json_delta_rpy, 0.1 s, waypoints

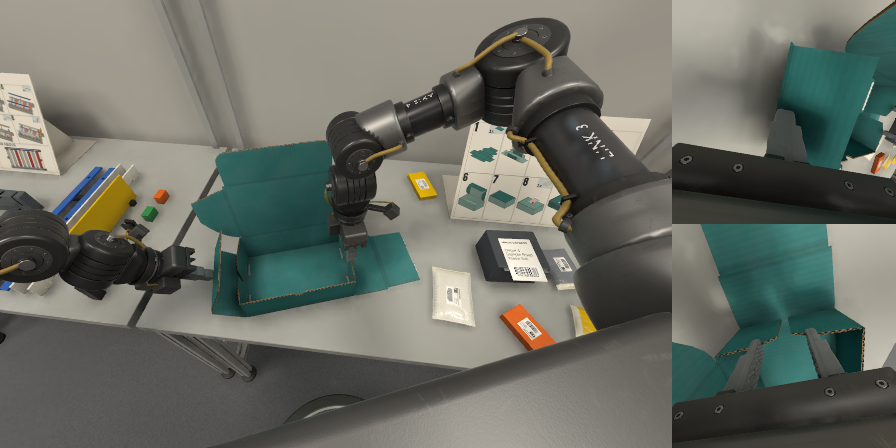R 472 -134 94, 1 0 -100, -100 3 -1, 51. L 479 189 88, 20 -49 -85, -3 -87 50, 0. Head -14 52. Camera 121 -17 652, 60 -15 -79, -24 -97 0

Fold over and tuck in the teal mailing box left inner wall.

{"right": {"position": {"x": 0.0, "y": -0.8, "z": -5.9}, "rotation": {"roll": 0.0, "pitch": 0.4, "yaw": -0.1}, "grip": 0.47}, "left": {"position": {"x": 0.0, "y": -20.6, "z": 25.0}, "rotation": {"roll": -0.1, "pitch": -0.2, "yaw": 0.1}, "grip": 0.36}, "head": {"pan": -0.9, "tilt": -0.2}}
